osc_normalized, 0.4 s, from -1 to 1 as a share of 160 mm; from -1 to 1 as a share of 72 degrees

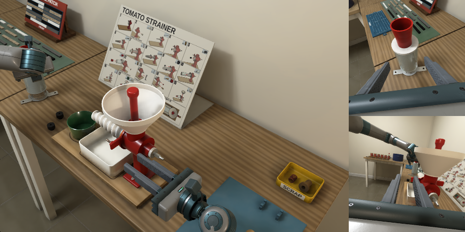R 487 -54 218, 0 100 -1, 100 0 0, 35. L 589 608 145, 28 72 -63, 94 -35 1, 96. Base. Camera 93 -508 888, 58 49 -65, 65 -76 2

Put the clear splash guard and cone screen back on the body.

[0.001, 0.000, 0.000, 0.000, 0.000, 0.000, 0.46, 0.092, 0.228, -0.192, 0.000, 0.000, 0.000, -0.50, 0.000, 0.000, 0.000]
